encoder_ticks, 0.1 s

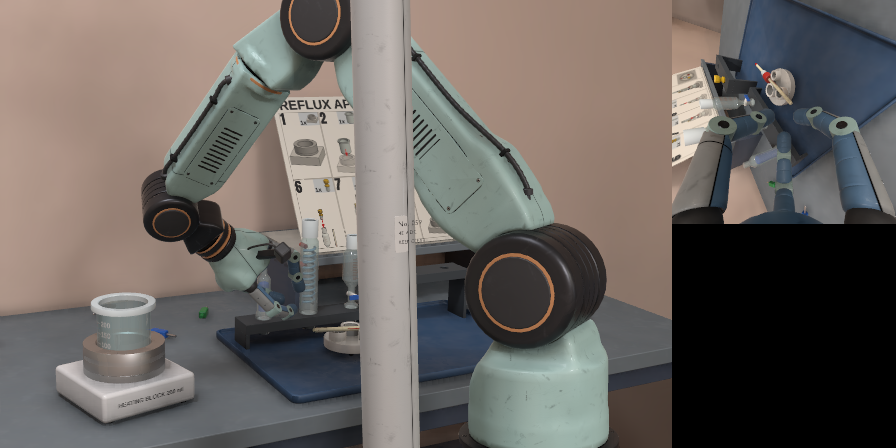R joints -30 33 103 -54 72 -25, 458 63 997, 15 -76 -63, 7 64 -76, 25, tips 0 -21 146, 18 11 146, -18 10 146. Torso joints 289. Base. Camera -776 640 1403, 86 -46 -21, -46 -89 3
1704,2423,3218,1431,2870,1759,25,0,-21,146,18,11,146,-18,10,146,289,0,0,2048

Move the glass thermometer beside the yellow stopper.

1709,2447,3256,1350,2855,1764,26,0,-21,146,19,11,146,-18,10,146,289,0,0,2048
